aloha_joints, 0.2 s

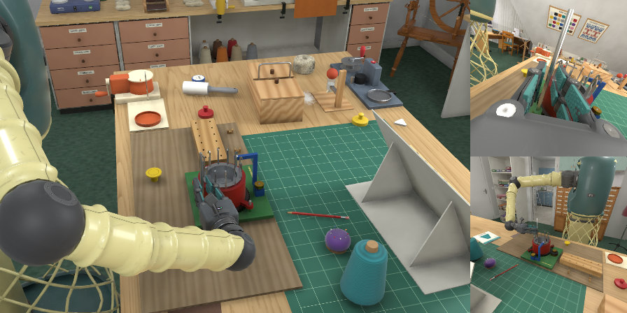R joints 66 83 72 102 3 -70 47, 504 -382 147, 3 100 0, 100 -3 0, 20. Torso joints 847. Base. Camera 218 -1276 919, 31 75 -58, 92 -38 0
[1.146, 1.450, 1.260, 1.788, 0.058, -1.217, 0.818, 0.18, 0.847, 0.000, 0.000, 0.000]

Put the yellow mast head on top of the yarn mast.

[1.151, 1.459, 1.256, 1.766, 0.055, -1.247, 0.822, 0.18, 0.847, 0.000, 0.000, 0.000]
